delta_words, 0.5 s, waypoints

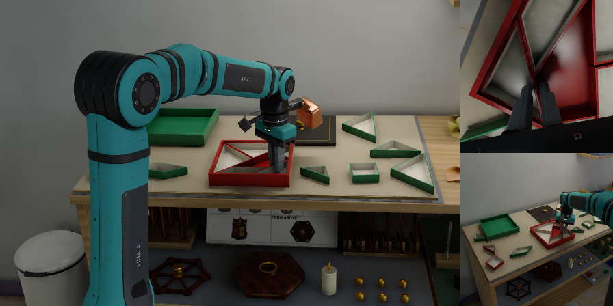R 75 717 1399, 0 100 0, -60 0 80, 12. Camera 1556, -3 43 90, 100 6 0

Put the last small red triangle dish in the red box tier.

R left 10 up 35 away 5 tipaway 0
